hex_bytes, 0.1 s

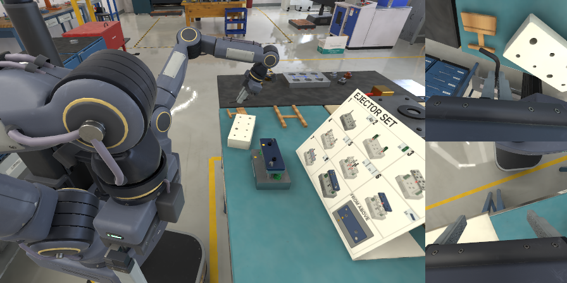R -87 309 167, 0 100 0, 22 0 97, 110. L 112 471 903, -45 88 14, 14 22 -97, 5. Base. Camera 589, -1 62 79, 100 2 0

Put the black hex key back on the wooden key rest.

80080080080080080000086D77D8E98927AE798FFF800800800
